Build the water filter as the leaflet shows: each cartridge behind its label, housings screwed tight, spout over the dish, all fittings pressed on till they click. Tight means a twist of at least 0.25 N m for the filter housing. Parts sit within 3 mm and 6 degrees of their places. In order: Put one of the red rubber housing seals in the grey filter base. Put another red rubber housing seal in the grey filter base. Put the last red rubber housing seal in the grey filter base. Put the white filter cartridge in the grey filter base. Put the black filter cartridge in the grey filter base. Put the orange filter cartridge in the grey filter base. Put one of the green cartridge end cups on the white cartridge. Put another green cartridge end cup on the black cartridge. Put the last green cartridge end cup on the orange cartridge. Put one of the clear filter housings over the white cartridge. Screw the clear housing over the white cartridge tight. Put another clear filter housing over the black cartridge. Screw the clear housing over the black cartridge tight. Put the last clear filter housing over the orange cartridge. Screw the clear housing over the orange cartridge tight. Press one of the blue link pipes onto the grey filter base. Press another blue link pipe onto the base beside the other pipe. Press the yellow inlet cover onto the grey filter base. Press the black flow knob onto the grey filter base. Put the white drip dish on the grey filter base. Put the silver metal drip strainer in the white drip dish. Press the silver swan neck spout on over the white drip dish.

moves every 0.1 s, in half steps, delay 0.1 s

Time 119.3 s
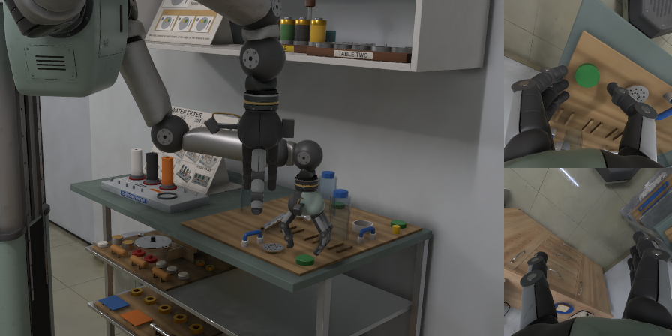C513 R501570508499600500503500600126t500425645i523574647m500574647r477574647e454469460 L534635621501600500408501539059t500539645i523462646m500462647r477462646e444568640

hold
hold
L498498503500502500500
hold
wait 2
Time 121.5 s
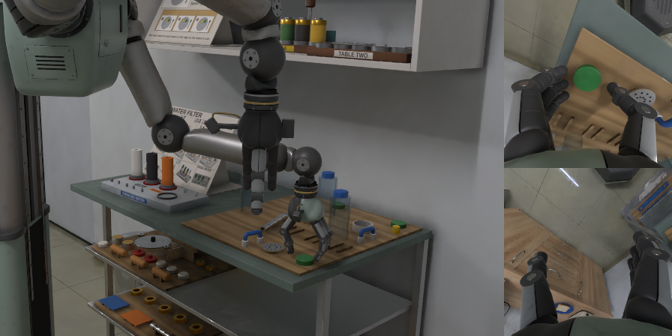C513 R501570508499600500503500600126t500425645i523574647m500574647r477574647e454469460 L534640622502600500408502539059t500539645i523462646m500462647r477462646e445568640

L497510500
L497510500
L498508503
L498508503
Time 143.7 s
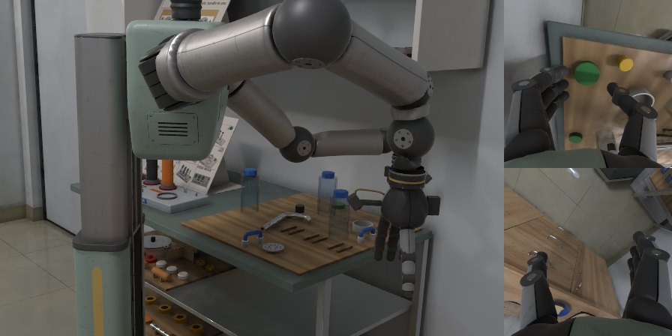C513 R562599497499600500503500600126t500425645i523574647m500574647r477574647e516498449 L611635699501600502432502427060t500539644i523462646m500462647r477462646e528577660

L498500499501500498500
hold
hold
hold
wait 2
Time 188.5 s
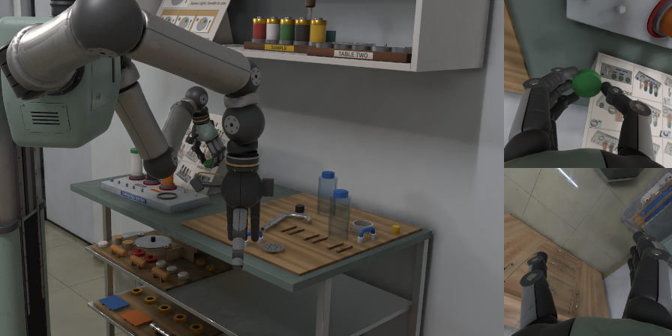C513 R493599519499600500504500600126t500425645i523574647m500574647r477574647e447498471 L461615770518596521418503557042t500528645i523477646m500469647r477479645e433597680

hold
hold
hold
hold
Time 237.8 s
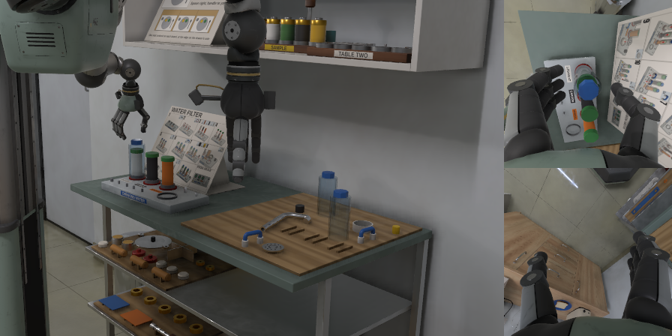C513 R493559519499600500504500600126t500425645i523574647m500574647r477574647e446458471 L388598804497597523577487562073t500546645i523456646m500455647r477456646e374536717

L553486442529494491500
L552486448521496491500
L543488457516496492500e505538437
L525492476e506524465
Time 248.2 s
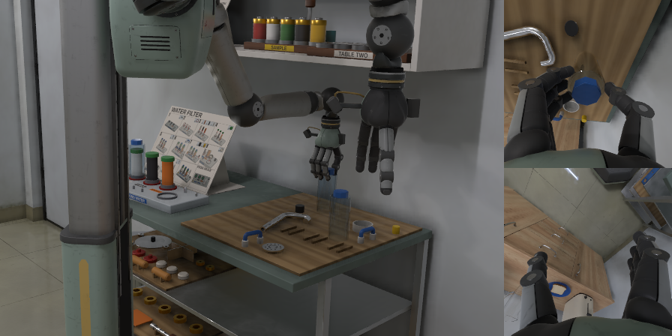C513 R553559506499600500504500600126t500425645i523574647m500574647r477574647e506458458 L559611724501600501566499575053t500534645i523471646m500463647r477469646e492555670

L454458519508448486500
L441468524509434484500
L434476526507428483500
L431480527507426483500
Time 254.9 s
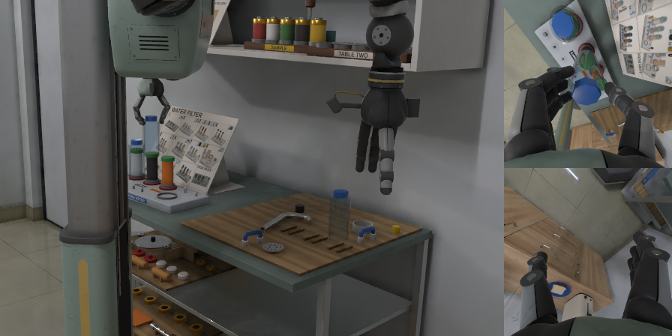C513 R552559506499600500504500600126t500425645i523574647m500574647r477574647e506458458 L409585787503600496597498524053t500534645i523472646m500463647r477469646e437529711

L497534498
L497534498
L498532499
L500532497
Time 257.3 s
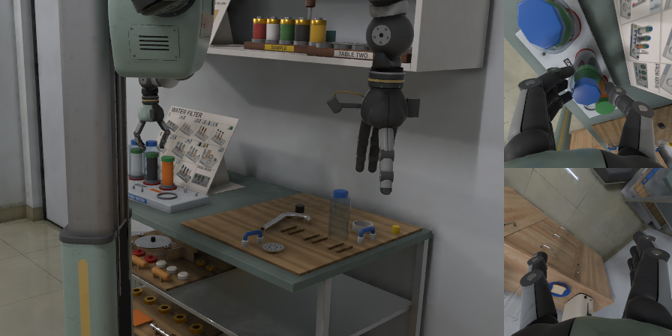C513 R552559506499600500504500600126t500425645i523574647m500574647r477574647e506458458 L409606787503600497597498524053t500534645i523472646m500463647r477469646e443529713

L498500499500526500500t500493499i500502499m500507499r500504499
L500500497500556500500t500499500i500501500m500500501r500500501
L500498497500584500500m500501500r500501500
L500500497500602500500t500499500i500501500m500501500r500501500
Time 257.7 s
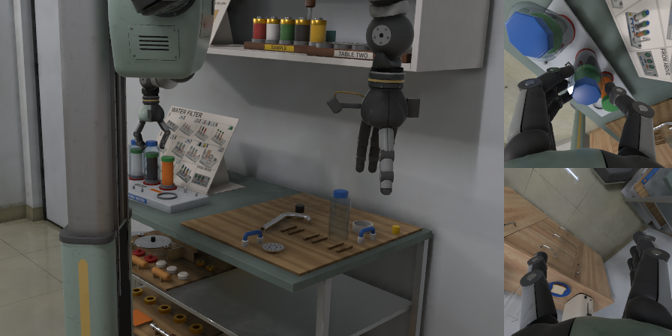C513 R552559506499600500504500600126t500425645i523574647m500574647r477574647e506458458 L409606787502600496600498496055t500535645i523471646m500462647r477468647e442530712

L498500496500610500500
L498500496501610498500t500497500i500500501
L497500498501610498500t500493499i500502500m500503499r500503499
L497500498501610498500t500490498i500504499m500505499r500504499
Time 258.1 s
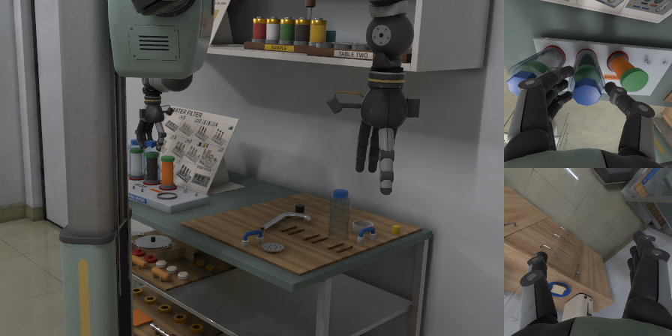C513 R552559506499600500504500600126t500425645i523574647m500574647r477574647e506458458 L409607787499600496565498424056t500536645i523471646m500462647r477468646e440536706

L497500498500608500500i500503499m500504499
L497498498500610500500r500503500
L496498499501610498500t500492499m500503500
L496498499501608498500t500493499
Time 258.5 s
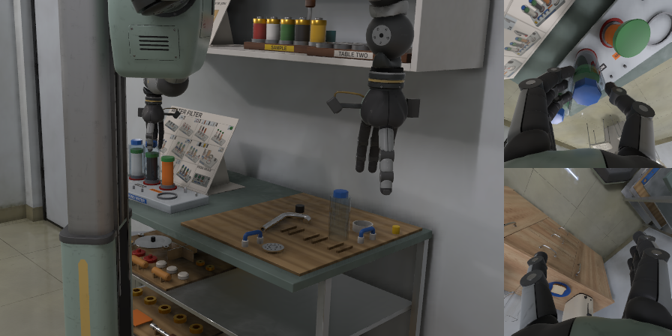C513 R552559506499600500504500600126t500425645i523574647m500574647r477574647e506458458 L409607786496600497497497400055t500535645i523472646m500462646r477469646e438540702

L497498500500608500500i500501500
L496500502500610500500t500493499m500502500r500502500
L496500502501610498500
L496498502501608498500t500494499
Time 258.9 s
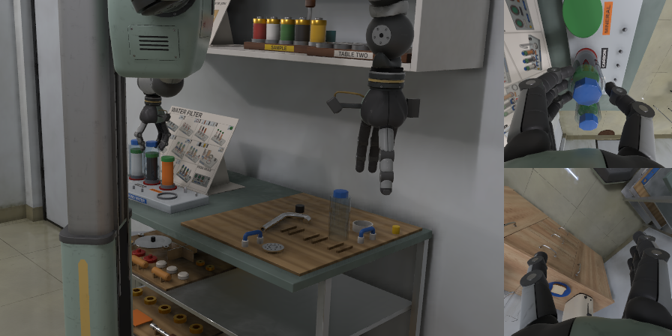C513 R552559506499600500504500600126t500425645i523574647m500574647r477574647e506458458 L409607786495600501418497443055t500535645i523472646m500462647r477469646e434540700

L498498503500610500500
L498500503498610499500
L498500503498608499500
L500498503501610498500e473462520
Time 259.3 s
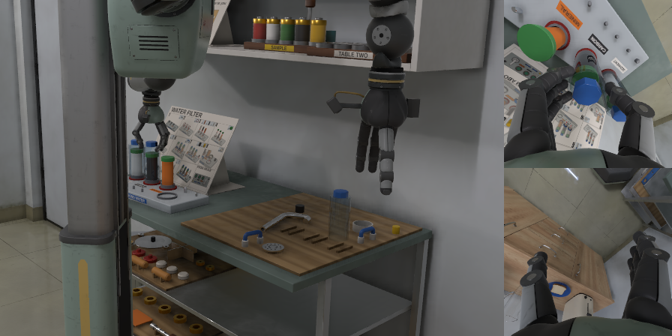C513 R552559506499600500503500600126t500425645i523574647m500574647r477574647e506458458 L408607786498600503403497523055t500535645i523471646m500462647r477469647e429536702

L500498503501610498500
L500500503500610500500
L502500501500608500500e484452528
L502498501500610500500
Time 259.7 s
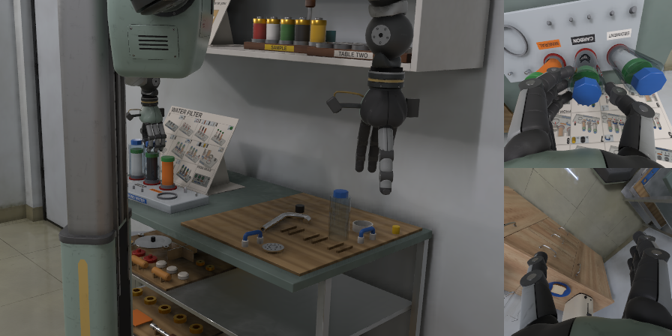C513 R552559506499600500504500600126t500425645i523574647m500574647r477574647e506458458 L408607787501600504451497587055t500535645i523471646m500462647r477469647e423526707

L502498501500610500500e499454529
L502498501500606500500
L501498498500590500500e508466523
L501498498500568500500
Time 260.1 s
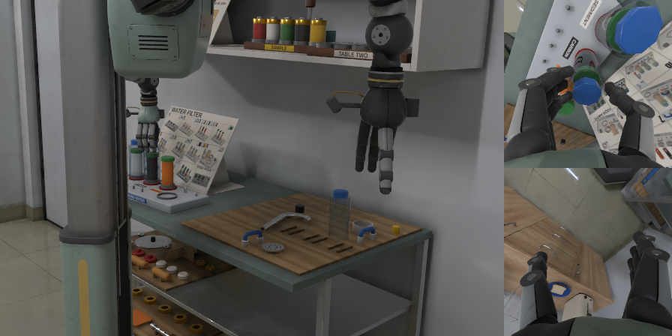C513 R552559506499600500504500600126t500425645i523574647m500574647r477574647e506458458 L408607787503600501529498596055t500535645i523471646m500462647r477469647e422516713

L501498498500540500500
hold
L498498499
hold
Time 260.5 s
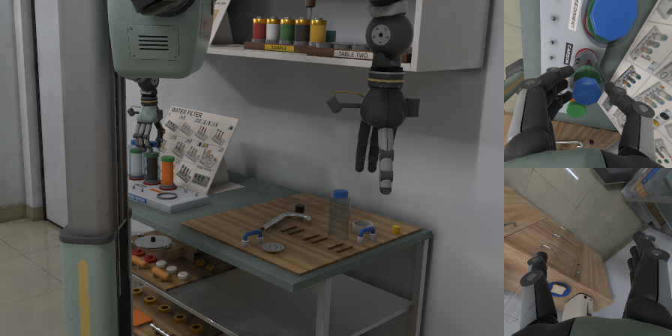C513 R552559506499600500504500600126t500425645i523574647m500574647r477574647e506458458 L408607787504600500552498585055t500535645i523471646m500462647r477469647e423513715

hold
hold
hold
L500498497500496500500t500497500i500501500m500501500r500501500
L500498497500494500500t500501500i500500501m500501500r500501500
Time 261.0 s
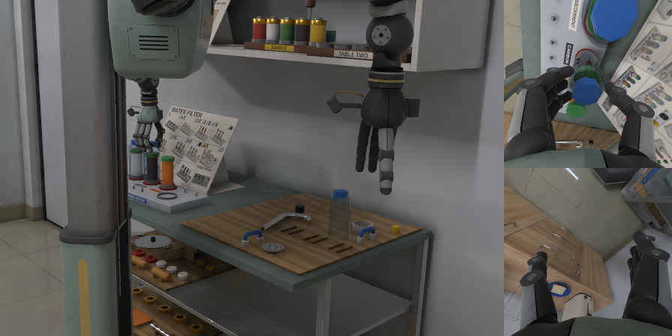C513 R552559506499600500504500600126t500425645i523574647m500574647r477574647e506458458 L408607787504600500552498586055t500535645i523471646m500462647r477469647e423512715

L500498497500492500500i500499500m500499500r500499500
L499498494501490498500t500501500i500499500
L498498496501474498500t500501500i500498500m500498500r500499500e495518489
L498500496500454500500t500501500i500498500m500498500r500498500
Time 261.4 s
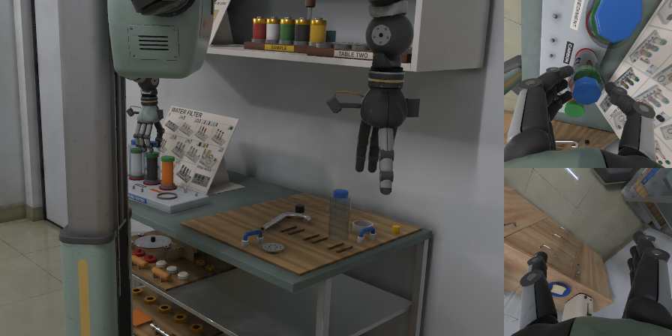C513 R552559506499600500504500600126t500425645i523574647m500574647r477574647e506458458 L408607787504600501547498588058t500536645i523470647m500461647r477468647e423513715

L498498499500426500500t500505500i500495500m500495500r500494500
L497498498500404500500t500510500i500487500m500492500r500490500
L498498496500392500500i500486500r500490500e500544473
L498500496500390500500t500506500i500491500m500496500
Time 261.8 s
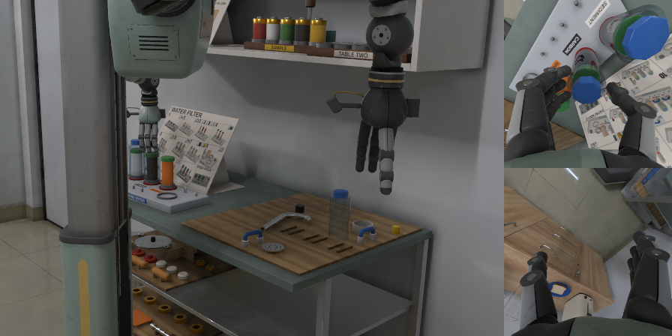C513 R552559506499600500504500600126t500425645i523574647m500574647r477574647e506458458 L408607787503600502496498600066t500540645i523465647m500457647r477463647e421519711

L500498497501388498500t500502500m500499500
L500498497501390498500m500501500e521546478
L498500499500390500500m500502500
L498498499500390500500m500503500
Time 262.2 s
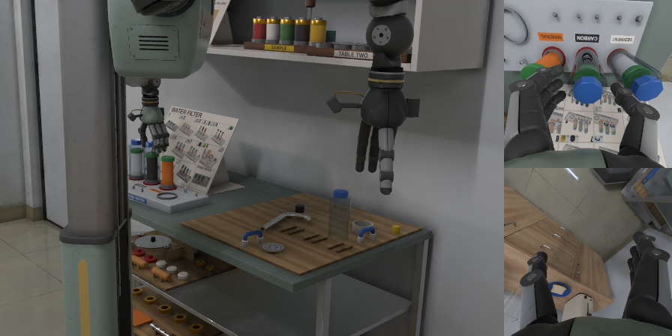C513 R552559506499600500504500600126t500425645i523574647m500574647r477574647e506458458 L409607787500600504423498564075t500545645i523456647m500453647r477456647e424529705

L498498499500390500500
L500500497500390500500
L500498497500390500500
L498498499500390500500
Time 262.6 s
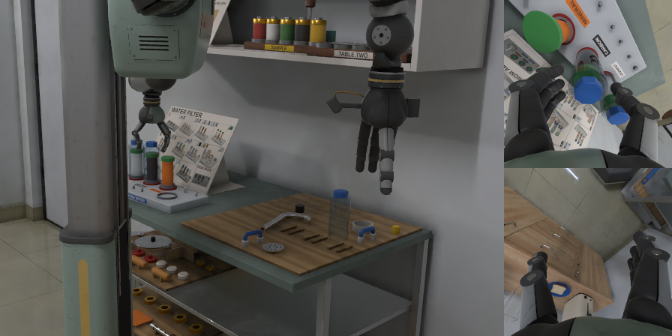C513 R552559506499600500504500600126t500425645i523574647m500574647r477574647e506458458 L409607787497600503401498486072t500545645i523456647m500455647r477456647e430536702

L498498499500392500500
L498498499502392501500
L498498499502392501500
L498500499500390500500
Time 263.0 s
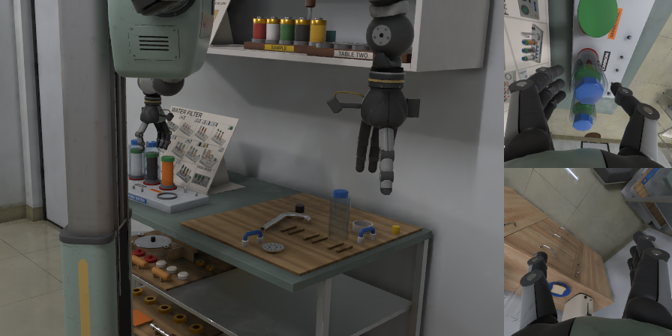C513 R553559506499600500504500600126t500425645i523574647m500574647r477574647e506458458 L409607787496600500444498417072t500545645i523456647m500456647r477456647e435540701

L498498499500390500500
L498498499500390500500
L498498499500392500500
L497498500500392500500
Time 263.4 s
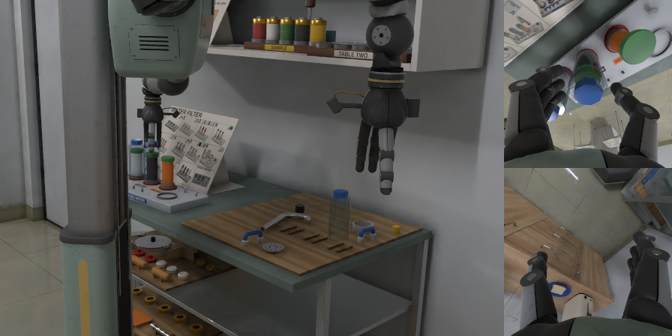C513 R552559506499600500504500600126t500425645i523574647m500574647r477574647e506458458 L409607787498600497524497403072t500545645i523456647m500456647r477456647e438539703

L497498500500392500500
L498498499500390500500
L497498498500390500500
L497498498499390502500
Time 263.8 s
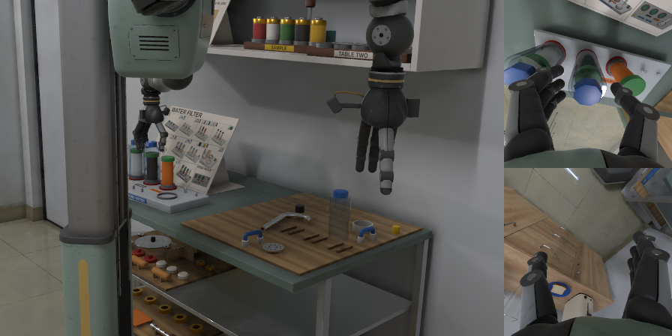C513 R552559506499600500504500600126t500425645i523574647m500574647r477574647e506458458 L409607787501600496588497452072t500545645i523456647m500456647r477456647e441535708

L498498499499390502500
L498498499500392500500
L498498499500392500500
L497498498500390500500
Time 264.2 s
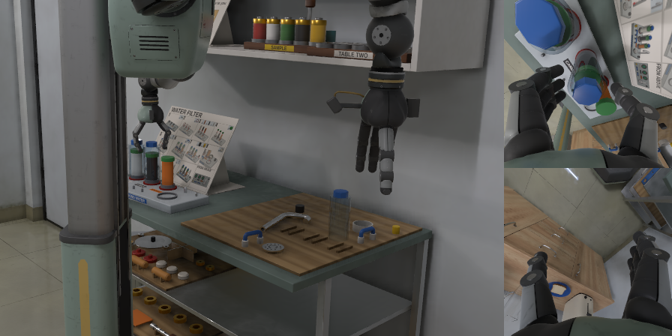C513 R552559506499600500504500600126t500425645i523574647m500574647r477574647e506458458 L409607787504600498594497533072t500545645i523456647m500456647r477456647e443529713

L497496498500390500500
L500498497500390500500e507490507
L498498499500390500500e506500502
L498498496498398499500e507508497
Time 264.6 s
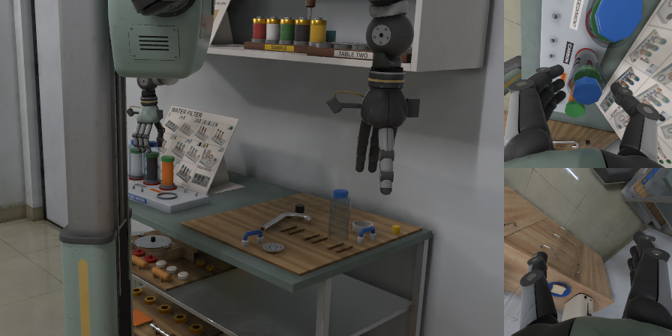C513 R552559506499600500504500600126t500425645i523574647m500574647r477574647e506458458 L409607787504600501539497592072t500545645i523456647m500456647r477456647e444525716

L498496499500436500500
hold
L498498499500498500500
L497498498
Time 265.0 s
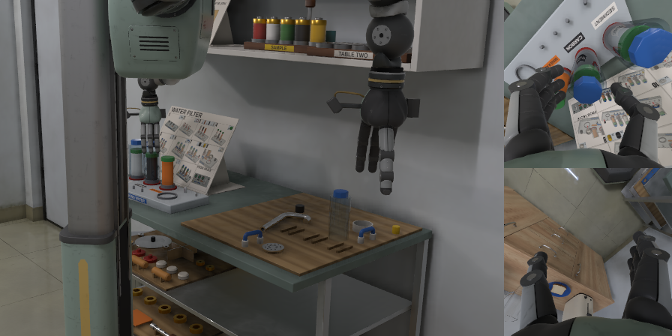C513 R552559506499600500504500600126t500425645i523574647m500574647r477574647e506458458 L409607787503600503491497600072t500545645i523456647m500456647r477456647e445526716

Lt500498500i500501500m500501500r500501500
L497498500500504500500t500495500i500505500m500505500r500505500
L497498500500506500500t500492500i500508500m500508500r500508500
L497498500500506500500t500490500i500511500m500511500r500510500
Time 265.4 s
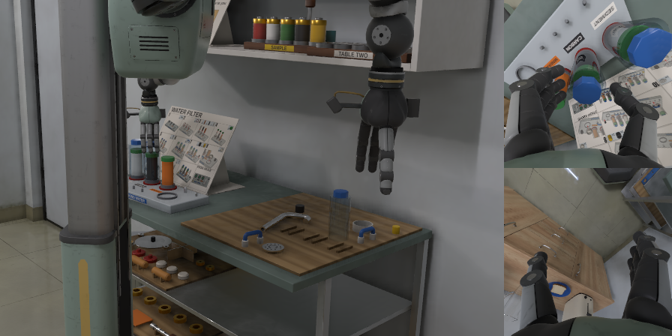C513 R552559506499600500504500600126t500425645i523574647m500574647r477574647e506458458 L409607787503600503492498600070t500544645i523457647m500457647r477457647e445525716

L498500499500510500500t500495500i500502500m500502500r500502500
L498498499500526500500t500489498i500504499m500505499r500504499
L498498499500546500500t500483496i500507499m500509499r500507499
L498498499501574498500t500481495i500508498m500511498r500509498
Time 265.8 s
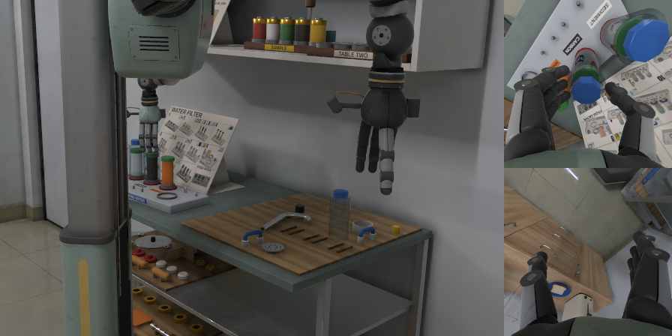C513 R552559506499600500504500600126t500425645i523574647m500574647r477574647e506458458 L409607787503600502507498600056t500535645i523465646m500462647r477465646e445526716

L498498499501598498500t500479495i500511499m500516498r500511499
L498498496500608500500t500483496i500509499m500517497r500508499
L498498496500612500500t500487497i500507499m500513498r500506499
L497498498501610498500t500489498i500504500m500512499r500504500
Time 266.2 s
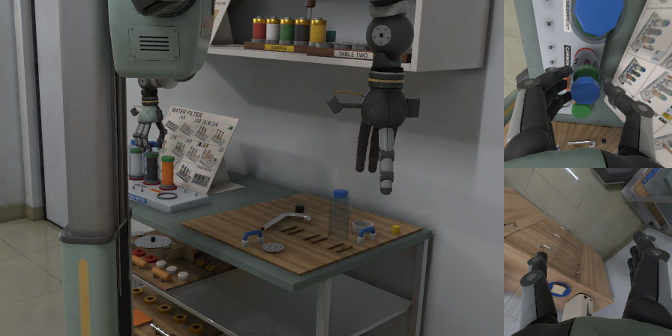C513 R552559506499600500504500600126t500425645i523574647m500574647r477574647e506458458 L409607787504600498572498569053t500533644i523469646m500462647r477469646e443530713

L497498498501610498500t500492499i500503500m500510499r500502500
L497498498501610498500t500493499i500502500m500509499r500501500
L498498499501610498500t500494499i500501500m500508499
L498498499501612498500t500495499r500500499
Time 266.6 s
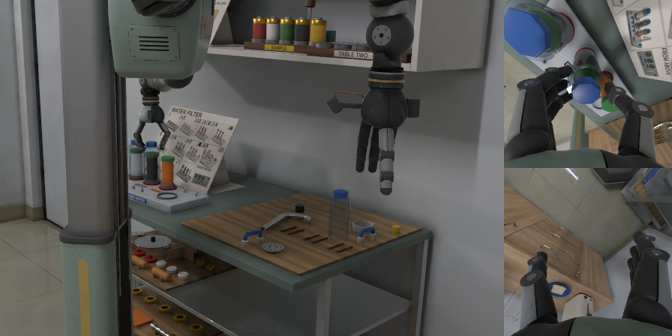C513 R552559506499600500504500600126t500425645i523574647m500574647r477574647e506458458 L409607786503600495600497494054t500534645i523469646m500462647r477469646e441534708

L497498498501610498500i500500499m500507499
L496500499501610498500m500508499
L497500500501610498500t500493499i500501500m500509499r500501500
L497498498501612498500t500491498i500503500m500509499
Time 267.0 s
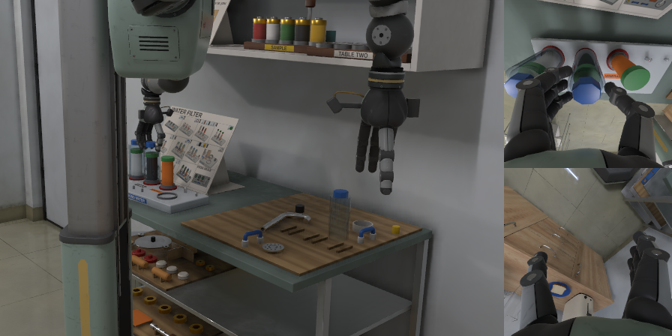C513 R552559506499600500503500600126t500425645i523574647m500574647r477574647e506458458 L409608786499600495563496422055t500535645i523469646m500462647r477469646e438537705

L496498499501610498500t500489498m500510499r500502500
L497498500501610498500e478492496
L497498500500608497500t500490499m500509499
L497498500500608497500t500491499r500501500
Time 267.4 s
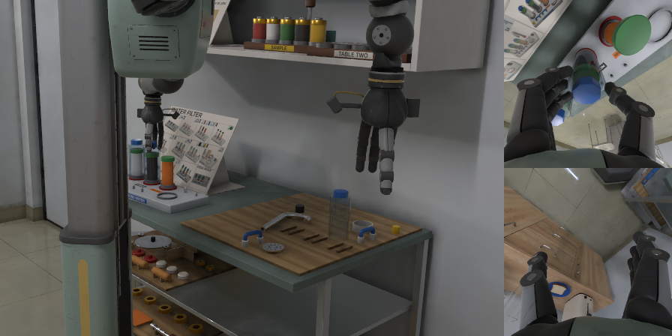C513 R552559506499600500503500600126t500425645i523574647m500574647r477574647e506458458 L409608786496600497484496401054t500535645i523469646m500463647r477469646e434538703

L497498500501608498500i500501500
L497500500501610498500t500492499m500508499r500500501
L497500500501610498500m500507499r500499500
L497498500500610497500i500501500r500501500
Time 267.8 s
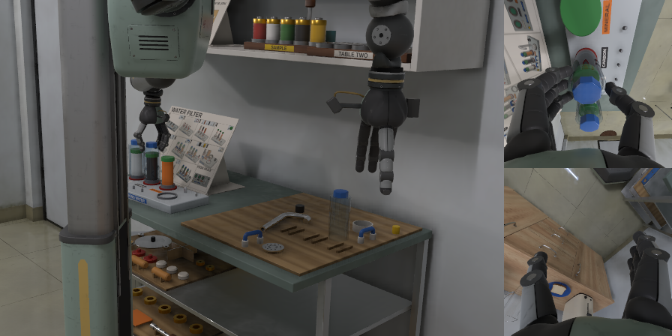C513 R552559506499600500504500600126t500425645i523574647m500574647r477574647e506458458 L408608786496600500416497446054t500535645i523469646m500463647r477469646e429534704

L497498500498608499500t500493499i500499500
L497500500500610500500r500501500
L499498502501608498500m500507499
L500498500500608497500i500501500e487464518
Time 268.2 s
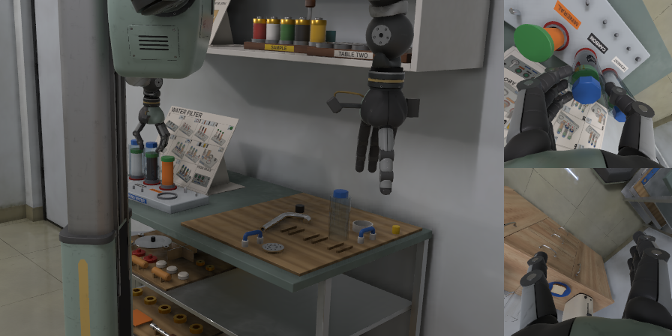C513 R552559506499600500504500600126t500425645i523574647m500574647r477574647e506458458 L408608787497600503403497525054t500535645i523468646m500463647r477469646e423527707

L500498500500610497500
L499498502501608498500
L497498500501608498500
L498498499500608500500e508466523
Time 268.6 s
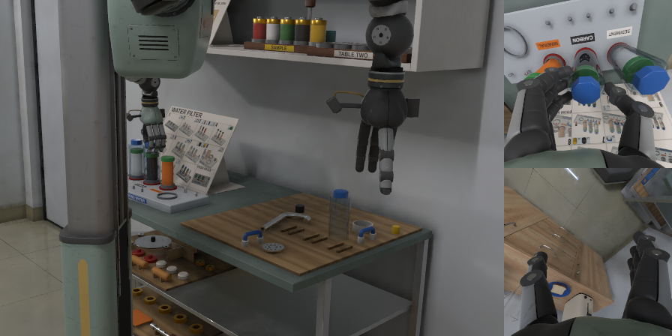C513 R552559506499600500504500600126t500425645i523574647m500574647r477574647e506458458 L408608787502600503453498588054t500534645i523468646m500462647r477469646e421518711

L500498500500610500500t500495500
L498498499501608498500e505494506
L498498499503602500500m500507500e500506497
L497498498502564501500t500496499e501504498
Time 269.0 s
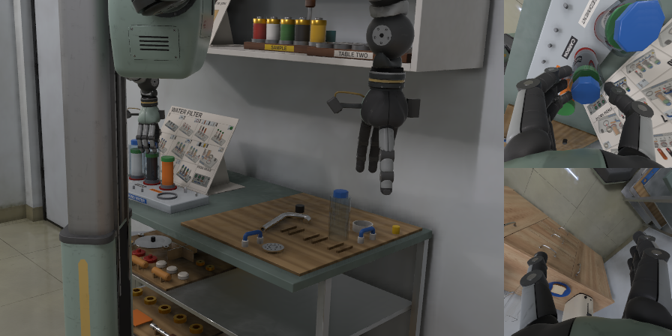C513 R553559506499600500504500600126t500425645i523574647m500574647r477574647e506458458 L409608787504600501531498595055t500534645i523468646m500462647r477469646e423513715

L497498498500526500500r500501500
Lt500497499i500501500m500506499
hold
hold
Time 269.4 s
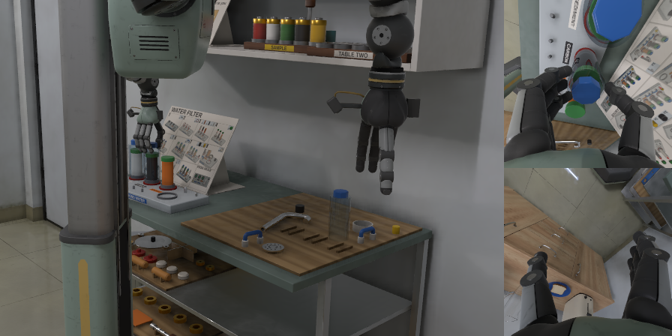C513 R553559506499600500504500600126t500425645i523574647m500574647r477574647e506458458 L409608787505600500550498587055t500535645i523468646m500462647r477469647e423513715

L497498498500498500500t500499500m500502500r500501500e498508496
L497498498500494500500t500500501i500499500m500500501r500499500e496514492
L497498498500492500500t500501500m500499500
L495498496500492500500i500498500m500499500r500499500
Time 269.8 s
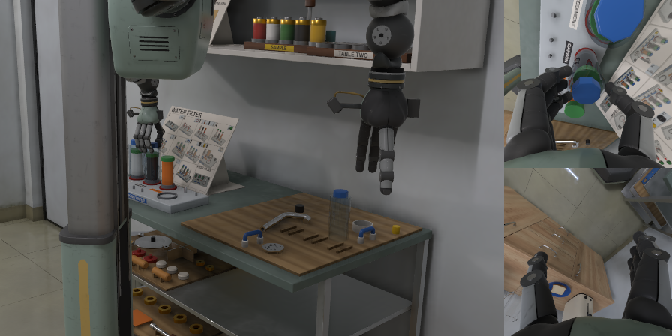C513 R552559506499600500504500600126t500425645i523574647m500574647r477574647e506458458 L409608787504600500547498588057t500536646i523468646m500461647r477468647e423514714

L496498495500478500500t500501500i500498500m500499500r500498500
L498498496500456500500t500503500i500496500m500497500r500497500
L497500498500428500500t500507500i500492500m500494500r500492500
L498500496500404500500t500510499i500490500m500491499r500489500e499542474
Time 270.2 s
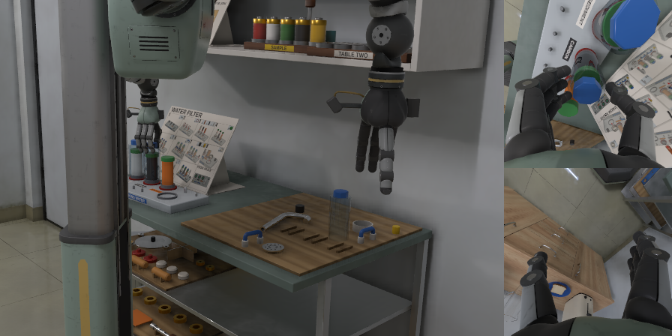C513 R552559506499600500504500600126t500425645i523574647m500574647r477574647e506458458 L408608787504600501524498597061t500538646i523465646m500459647r477466647e422516713

L500498497500392500500t500507499m500494499
L500498497500388500500m500498499
L498498499500390500500m500501500e518548476
L498498499500392500500m500502500
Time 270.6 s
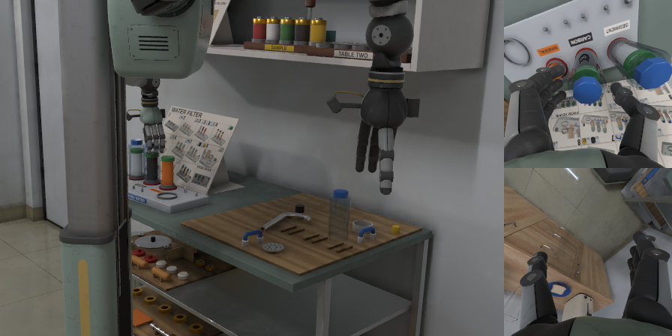C513 R552559506499600500504500600126t500425645i523574647m500574647r477574647e506458458 L408608787501600504447498585074t500545645i523457646m500453646r477457647e422525707

L500500497500390500500m500503500
L498500496499390502500m500502500
L500498497499390502500
L498498499500392500500
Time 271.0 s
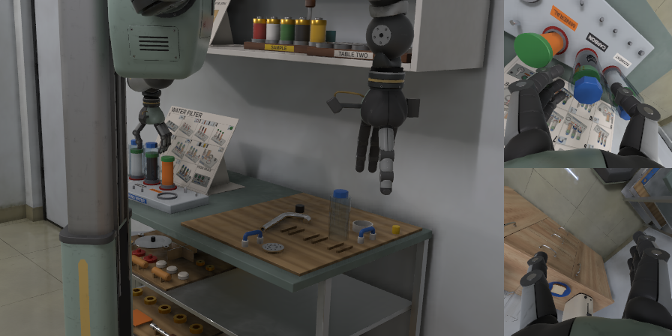C513 R552559506499600500504500600126t500425645i523574647m500574647r477574647e506458458 L409608787498600503402498517072t500546645i523456646m500456647r477456647e428534703

L498498499500390500500
L498498499499390502500
L498498499499390502500
L498498499502390501500
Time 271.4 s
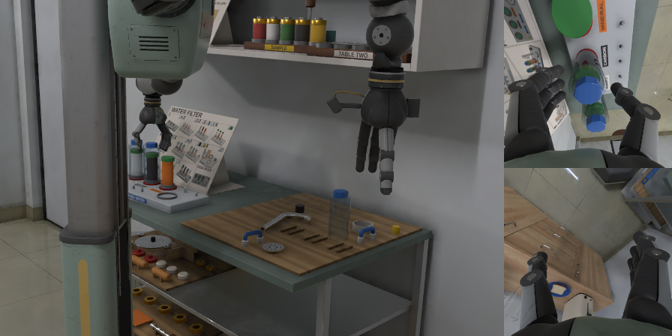C513 R552559506499600500504500600126t500425645i523574647m500574647r477574647e506458458 L409608787497600499421497438072t500546645i523456646m500456647r477456647e433539702

L498498499502392501500
L498498499500392500500
L497498500499390502500
L497498500499392502500
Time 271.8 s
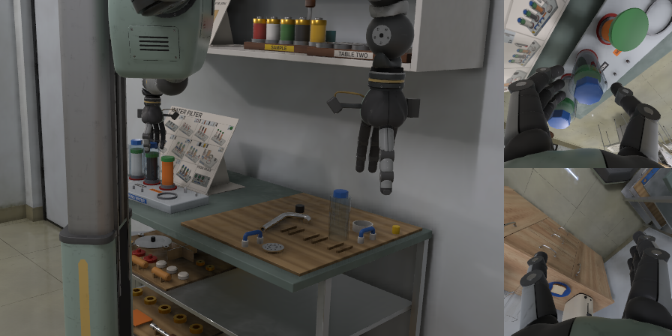C513 R552559506499600500504500600126t500425645i523574647m500574647r477574647e506458458 L409608787498600497493497400072t500546645i523456646m500456647r477456647e437539703

L498500499500392500500
L498498499500392500500
L497498498499392502500
L498498499499392502500e512470528
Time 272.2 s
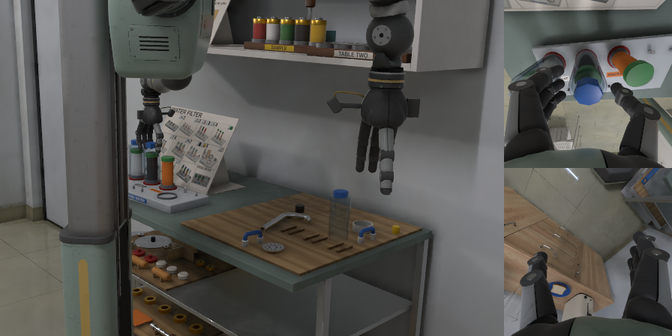C513 R552559506499600500504500600126t500425645i523574647m500574647r477574647e506458458 L409608787501600495569496428072t500546645i523456646m500456647r477456647e440536707

L498498499499392502500
L498498499499392502500
L497498498499392502500
L497498498500390500500
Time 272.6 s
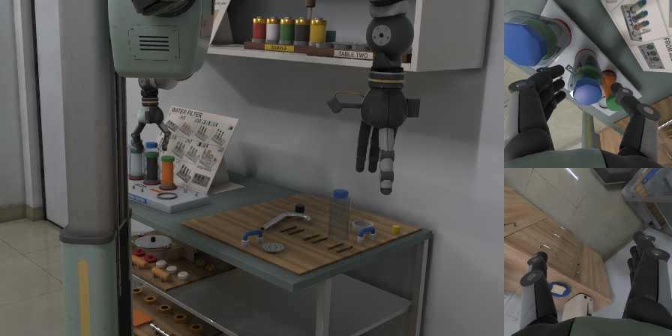C513 R553559506499600500504500600126t500425645i523574647m500574647r477574647e506458458 L409608787503600496600496492072t500546645i523457646m500456647r477456647e442529713

L496496499499392502500
L497498498499394502500
L498498499499392502500e509500501
L500498497500392500500e509512494
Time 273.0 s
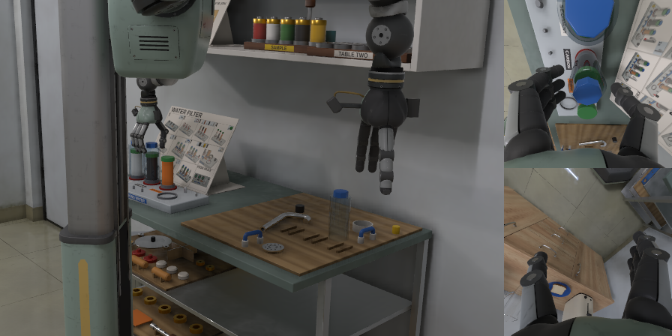C513 R552559506499600500504500600126t500425645i523574647m500574647r477574647e506458458 L409608787505600500566497575072t500546645i523456646m500456647r477456647e443523717

L498498496500390500500e511510495
L500498497500394500500e511510495
L498498499499434502500
L498498499500476500500
